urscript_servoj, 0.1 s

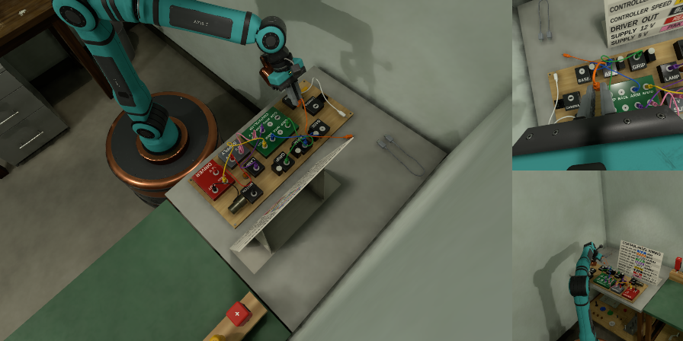R joints -48 -2 105 -22 55 -132, 553 442 171, 49 9 -86, 17 -99 0, 11. Camera 1059 23 1019, -39 18 -90, 55 84 -7
servoj([-0.8367, -0.0392, 1.8332, -0.3911, 0.9539, -2.3109])
rq_move(230)

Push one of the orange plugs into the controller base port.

servoj([-0.8277, -0.0830, 1.9180, -0.4365, 0.8820, -2.2859])
rq_move(255)
